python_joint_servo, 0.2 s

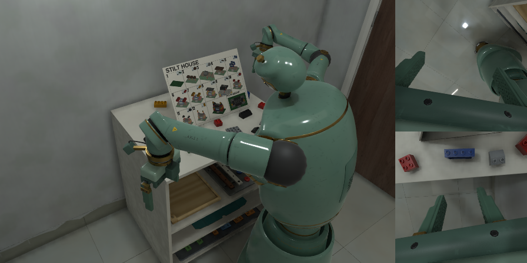R joints 118 92 -89 84 -118 120 -118, 448 -572 122, 8 24 -97, 95 -32 0, 50. L joints 50 141 -27 120 164 -98 30, 327 467 256, 0 0 -100, 0 -100 0, 110. Torso joints 144. Base. Camera -47 945 926, 39 -69 -61, -86 -50 2
right.servo_j([2.059, 1.604, -1.548, 1.469, -2.060, 2.101, -2.063])
right.gripper.move(0.050)
left.servo_j([0.871, 2.462, -0.465, 2.087, 2.864, -1.717, 0.532])
left.gripper.move(0.110)
torso.move(0.144)
base.move(0.000, 0.000, 0.000)

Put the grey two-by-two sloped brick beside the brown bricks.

right.servo_j([2.016, 1.488, -1.550, 1.196, -2.059, 2.082, -2.227])
left.servo_j([0.869, 2.461, -0.464, 2.086, 2.863, -1.717, 0.533])
